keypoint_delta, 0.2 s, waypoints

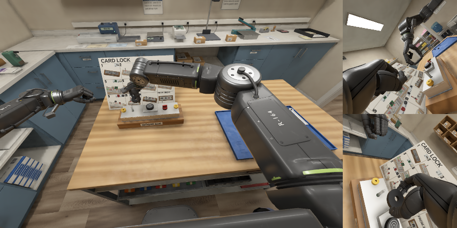R -172 383 448, 0 100 1, -64 -1 77, 39, tips 13 15 104, 19 67 105, 5 66 105, -8 36 47, -18 35 42. L -364 382 434, 59 73 34, -67 68 -30, 0, tips 29 -54 85, 17 -35 54, 4 -34 54, -8 -32 49, -19 -32 46. Base. Head -5 48. Camera 552, 0 75 67, 100 0 0

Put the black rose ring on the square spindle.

R465516500490500513508499489t501510499i499494499m500495499r500500500l500500500 L500500500t500499500i500500500m500500500r500500501l500501500 B500500500
